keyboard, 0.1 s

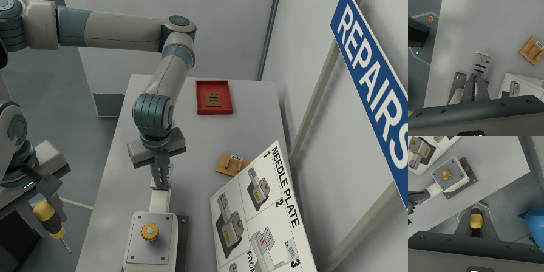R -260 579 285, 0 100 0, -65 0 -76, 29. L -83 748 493, 1 100 0, 91 -1 42, 8. Base. Camera 870, 3 75 66, 100 -4 0

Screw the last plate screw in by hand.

R> x29 L> x8
